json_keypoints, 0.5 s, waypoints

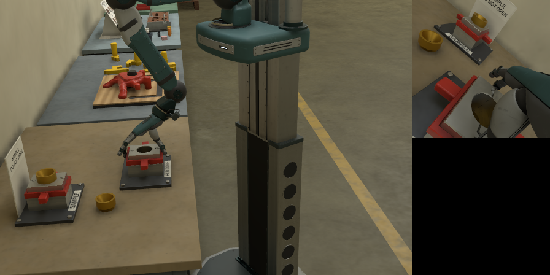R 375 -59 76, 7 11 -99, 92 -40 2, 96, tips 15 -16 119, 24 133 107, 3 115 123. Base. Camera 984 1389 831, -46 -79 -41, -85 52 -4
{"arm": {"points": [366.6, -71.9, 194.6, 321.7, -35.9, 74.3, 428.0, -82.4, 76.7], "thumb": [14.8, -16.1, 118.9], "index": [24.0, 133.2, 106.7], "middle": [2.7, 115.4, 122.7]}, "base": [0.0, 0.0, 0.000]}

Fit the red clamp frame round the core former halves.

{"arm": {"points": [366.9, -70.9, 194.2, 321.9, -35.1, 73.9, 428.2, -81.5, 76.3], "thumb": [15.4, -18.4, 117.7], "index": [24.0, 133.2, 107.7], "middle": [3.4, 116.6, 121.6]}, "base": [0.1, 0.0, 0.001]}
